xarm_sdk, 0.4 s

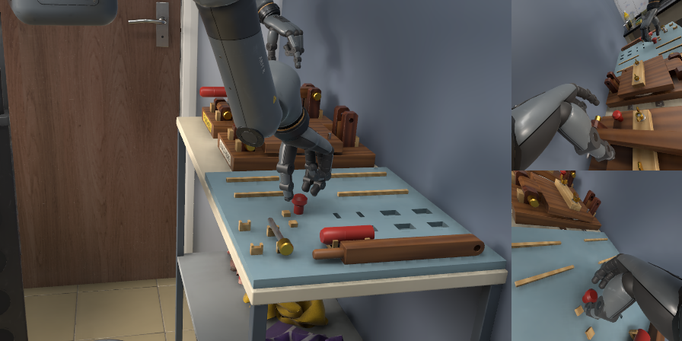R 402 -325 861, 0 0 -100, 94 33 0, 38, tips 17 19 124, 26 74 125, 6 74 125, -13 40 67. L 652 234 978, 8 -19 -98, -38 90 -21, 56, tips 17 3 124, 28 -95 125, 6 -44 75, -13 -41 66. Base. Camera -91 -1167 1246, 41 85 -34, 91 -41 6
right.set_servo_cartesian([402.3, -324.9, 861.2, -179.9, 0.0, 109.3])
right.set_gripper_position(339)
right.move_thumb(17.1, 19.3, 123.6)
right.move_index(26.0, 74.0, 124.9)
right.move_middle(5.6, 74.2, 124.6)
right.move_ring(-13.1, 40.5, 67.2)
left.set_servo_cartesian([652.2, 234.4, 978.5, -167.9, -0.2, -156.9])
left.set_gripper_position(494)
left.move_thumb(16.8, 2.8, 123.6)
left.move_index(28.0, -95.1, 125.0)
left.move_middle(5.6, -43.8, 75.0)
left.move_ring(-13.2, -40.8, 66.4)
base.move(0.0, 0.0, 0.0)

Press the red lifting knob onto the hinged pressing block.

right.set_servo_cartesian([402.4, -324.8, 848.3, -180.0, 0.0, 109.3])
right.set_gripper_position(218)
right.move_thumb(17.1, 26.5, 123.6)
right.move_index(24.7, 64.9, 125.0)
right.move_middle(5.6, 66.8, 124.6)
right.move_ring(-13.1, 40.5, 67.5)
left.set_servo_cartesian([652.3, 234.4, 978.4, -167.9, -0.2, -157.0])
left.move_thumb(17.3, 2.2, 123.6)
left.move_index(28.5, -95.8, 124.9)
left.move_middle(5.6, -43.9, 75.1)
